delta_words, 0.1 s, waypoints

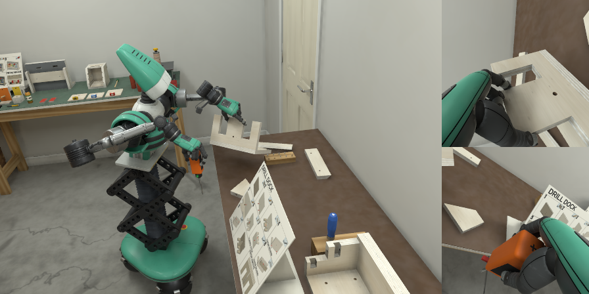R -161 745 1259, 8 100 -3, 97 -9 -22, 36, tips 15 19 124, 24 69 125, 6 69 125, -10 43 56, -22 42 51. L 16 719 1568, 31 86 40, -79 -1 62, 53, tips 20 -1 125, 14 -95 125, 6 -45 63, -10 -43 56, -22 -42 51. Base. Camera 971, -4 48 88, 100 8 0

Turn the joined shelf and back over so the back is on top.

R left 1 tipaway 0 close 15t503537488i498482495m499482493r500499501l500500500 L left 32 down 2 near 38 ccw 13 close 14t497455494i505549493m500500500r500500500l501500500 B500500500
